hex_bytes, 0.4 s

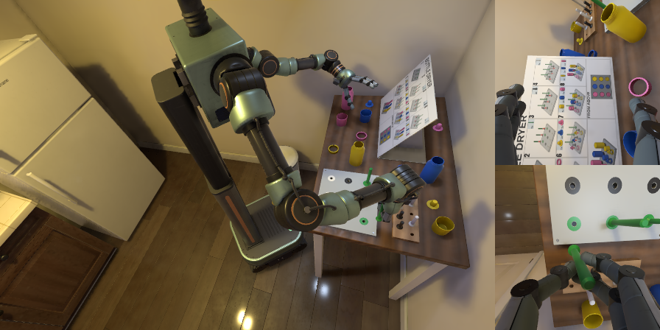R 288 852 386, 0 99 11, 31 -11 94, 0, tips 0 -8 144, 12 12 147, -12 -1 143. L 353 778 919, 49 44 -76, -46 87 20, 126, tips 0 75 145, 12 -74 147, -12 -74 147. Base. Camera 994, -18 77 61, 97 23 0

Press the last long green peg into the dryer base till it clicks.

9A4804903800800800FFF8008008008008008008008008008048007FB800800800000800800800800800800800800800800800800
